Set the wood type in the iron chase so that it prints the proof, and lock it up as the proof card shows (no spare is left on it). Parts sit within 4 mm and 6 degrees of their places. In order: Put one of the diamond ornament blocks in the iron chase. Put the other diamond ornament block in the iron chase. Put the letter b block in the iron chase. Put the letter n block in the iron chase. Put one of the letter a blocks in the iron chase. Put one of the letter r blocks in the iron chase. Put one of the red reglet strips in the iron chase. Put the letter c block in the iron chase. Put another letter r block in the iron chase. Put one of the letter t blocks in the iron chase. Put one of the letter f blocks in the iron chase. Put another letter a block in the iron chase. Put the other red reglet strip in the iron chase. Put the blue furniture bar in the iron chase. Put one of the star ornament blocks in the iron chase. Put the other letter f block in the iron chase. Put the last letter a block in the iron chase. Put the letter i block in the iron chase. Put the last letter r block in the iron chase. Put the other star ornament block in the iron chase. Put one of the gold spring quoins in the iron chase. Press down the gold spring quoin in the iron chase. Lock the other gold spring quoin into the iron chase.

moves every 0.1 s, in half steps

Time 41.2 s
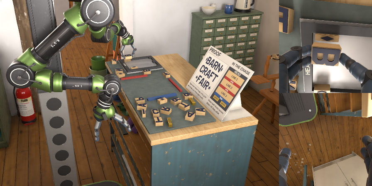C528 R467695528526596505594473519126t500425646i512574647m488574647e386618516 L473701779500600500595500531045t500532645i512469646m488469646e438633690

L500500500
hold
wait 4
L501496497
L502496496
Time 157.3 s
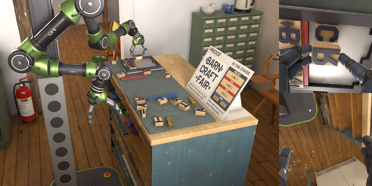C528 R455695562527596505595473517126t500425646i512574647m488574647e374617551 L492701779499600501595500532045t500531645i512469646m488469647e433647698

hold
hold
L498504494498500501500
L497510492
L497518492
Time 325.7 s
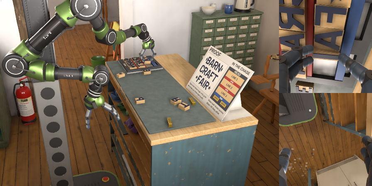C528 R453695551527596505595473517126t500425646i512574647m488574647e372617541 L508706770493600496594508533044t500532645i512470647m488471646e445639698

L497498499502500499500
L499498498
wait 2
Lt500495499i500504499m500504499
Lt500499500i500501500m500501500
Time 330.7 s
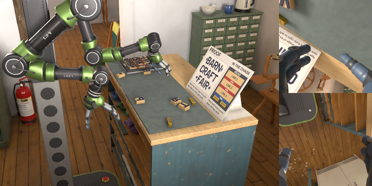C528 R453696551527596505595473517126t500425646i512574647m488574647e372617541 L532687668546589504442527577054t500536645i512465647m488465646e432653655

L520514417530592535500
L521518419528592535500
L522518421526594533500
L520520422524596530500
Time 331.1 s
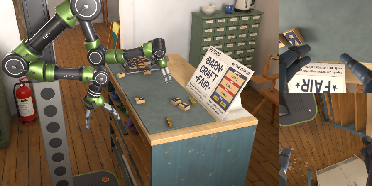C528 R453696551527596505595473517126t500425646i512574647m488574647e372617541 L536691654528596499489504599054t500536645i512465647m488465646e438651652

L520520422521596525500
L519524423518596524500
L517524424516598521500
L517524424514598517500
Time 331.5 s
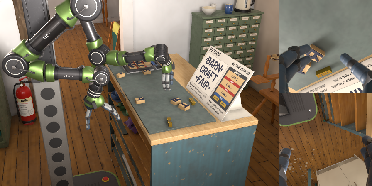C528 R453696551527596505595473517126t500425646i512574647m488574647e372617541 L539695641512599498546496589054t500536645i512465647m488465646e441650649

L517524427510592515500
L515522435507580514500
L513522451504560514500
L510520467502542511500
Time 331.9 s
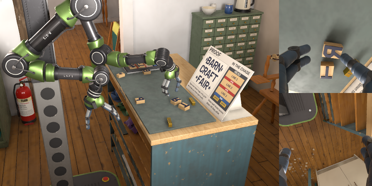C528 R453696551527596505595473517126t500425646i512574647m488574647e372617541 L541699630502600500580498560054t500536645i512465647m488465646e443649646

L505516482500524507500
L502508492501512504500
hold
hold
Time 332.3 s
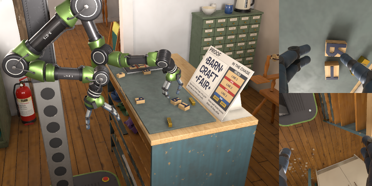C528 R453696551527596505595473517126t500425646i512574647m488574647e372617541 L542701629500600500584500554054t500536645i512465647m488465646e445649646

hold
hold
hold
L497500502
L498502504
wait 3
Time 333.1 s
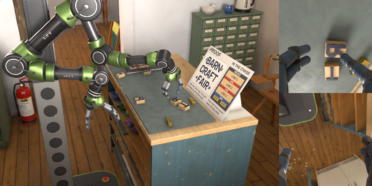C528 R453696551527596505595473517126t500425646i512574647m488574647e372617541 L542701629500600500584500554054t500536645i512465647m488465646e445649646

L521502510500496500500t500503501i500498500m500497501
L538508518500494500500
L537516516500494500500t500502500m500498500
L520524508
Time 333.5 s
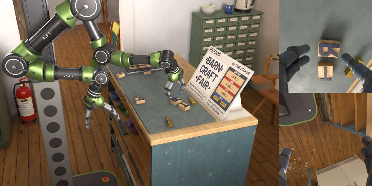C528 R453696551527596505595473517126t500425646i512574647m488574647e372617541 L546702631499600500583500556059t500539646i512463647m488463647e449647645

L505532504
L499534503
L498530501
L498524501
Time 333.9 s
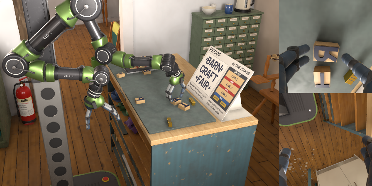C528 R453696551527596505595473517126t500425646i512574647m488574647e372617541 L547708632499600500583500556059t500539645i512463647m488463647e450647645

L499516498
hold
hold
L497500499
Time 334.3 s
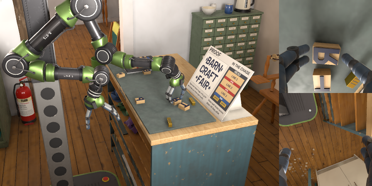C528 R453696551527596505595473517126t500425646i512574647m488574647e372617541 L547710631499600500583500556059t500539645i512463647m488462647e450647645

hold
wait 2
Lt500496500i500504500m500504500
Lt500495500i500505500m500505500
Lt500495500i500505500m500505500
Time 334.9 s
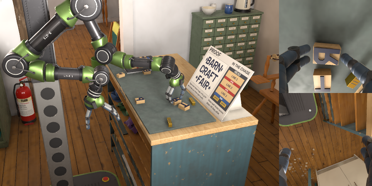C528 R453696551527596505595473517126t500425646i512574647m488574647e372617541 L547710631500600500583500556054t500536645i512466647m488465647e450647645

Lt500495500i500505500m500505500
Lt500495500i500505500m500505500
Lt500500501i500501500m500505500
Lt500497499i500502499m500502499
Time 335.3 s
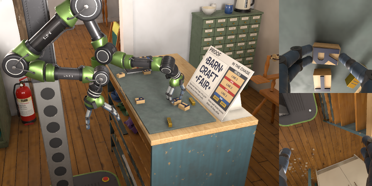C528 R453696551527596505595473517126t500425646i512574647m488574647e372617541 L547710631500600500583500556048t500534646i512469647m488469647e450647645

Lt500493498i500505499m500504499
Lt500488497i500508498m500507498
Li500509498m500508498
Lt500489498i500510498m500509498
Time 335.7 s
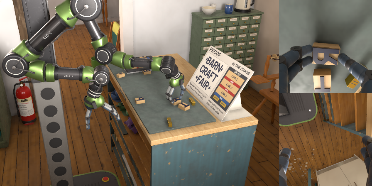C528 R453696551527596505595473517126t500425646i512574647m488574647e372617541 L547710631500600500583500556045t500532645i512469646m488469646e450647645

L498490501
L498480501
L497464499
L497452499499498498500
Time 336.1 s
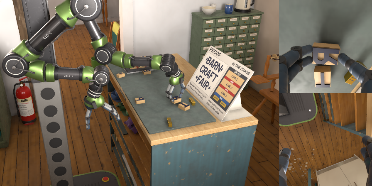C528 R453696551527596505595473517126t500425646i512574647m488574647e372617541 L547706631500600500583500556045t500532645i512469646m488469646e450647645

L496454505499494496500
L496462512498484494500
L492470524498470489500
L489472538497454488500
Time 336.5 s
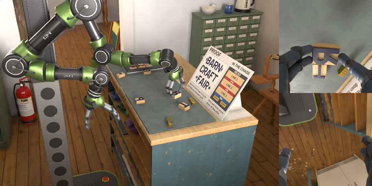C528 R453696551527596505595473517126t500425646i512574647m488574647e372617541 L546700634504600499575497566045t500532645i512469646m488469646e448648646

L483472554496434486500
L482470567492416484500
L479470574488408482500
L477470575487404480500
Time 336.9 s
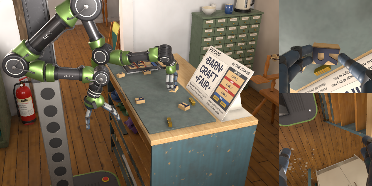C528 R453696551527596505595473517126t500425646i512574647m488574647e372617541 L544695645515599498536497593045t500532645i512469646m488469646e445649648

L476472576486404478500
L477472575483404478500
L477474575480404477500
L477476575476404475500
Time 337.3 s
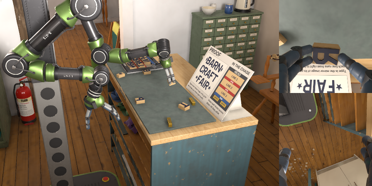C528 R453696551527596505595473517126t500425646i512574647m488574647e372617541 L540691657529596500480506598045t500532645i512469646m488469646e443650651

L476482576474406472500
L476484576473408470500
L476486576471410467500
L476486576470410465500
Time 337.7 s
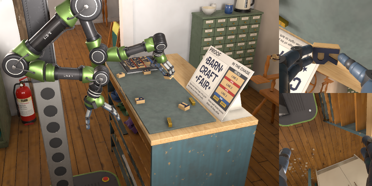C528 R453696551527596505595473517126t500425646i512574647m488574647e372617541 L537688670546589505436529571045t500532645i512469646m488469646e439651655

L476486576466412463500
L475488574463414462500
L476490576462416468500
L477492575459416474500
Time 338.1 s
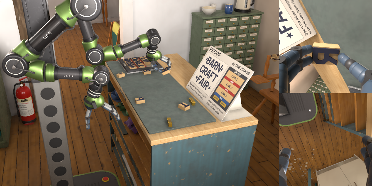C528 R453695551527596505595473517126t500425646i512574647m488574647e372617541 L533686684559580513420555524045t500532645i512469646m488469646e432653658

L477494575456418481500
L477496575454418485500
L479498574452418486500
L479498574452418486500
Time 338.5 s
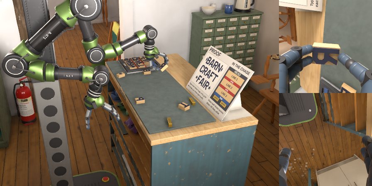C528 R453695551527596505595473517126t500425646i512574647m488574647e372617541 L530685696558579521428562469045t500532645i512469646m488469646e432653662

L479498574452418486500
L477498575453418488500
L479500574452418493500
L481504573451416499500
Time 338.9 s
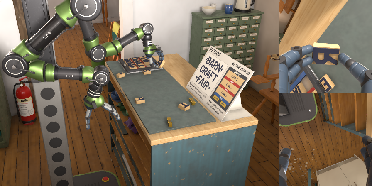C528 R453695551527596505595473517126t500425646i512574647m488574647e372617541 L527685708553581525454553429045t500532645i512470646m488470646e432652666

L483508573451414506500
L482508574451412509500
L480508575451410513500t500492498i500507499m500507499
L479508574453408512500t500494499i500506500m500506500
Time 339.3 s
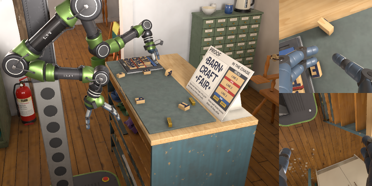C528 R453695551527596505595473517126t500425646i512574647m488574647e372617541 L523687722534591523503523403024t500520643i512479645m488479645e437650673

L503496483511518498500t500500503i500501502m500501502
L509494456526550492500t500501503i500501502m500501502
Lt500500502i500502501m500502501
Lt500496500i500504500m500504500
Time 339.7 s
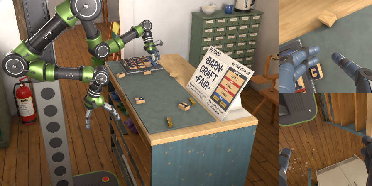C528 R453695551527596505595473517126t500425646i512574647m488574647e372617541 L524687719539589524490530405021t500519645i512482647m488481646e436650672

Lt500495500i500505500m500505500
Lt500495500i500505500m500504500
Lt500496500i500505500m500504500
Lt500495500i500505500m500504500
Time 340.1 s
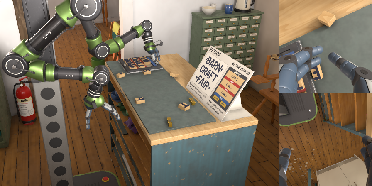C528 R453695551527596505595473517126t500425646i512574647m488574647e372617541 L524687719539589524489531405010t500513645i512487647m488486646e436650672

Lt500495500i500505500m500504500
Lt500495500i500505500m500504500
Lt500495500i500505500m500505500
Lt500505500i500496500m500498500
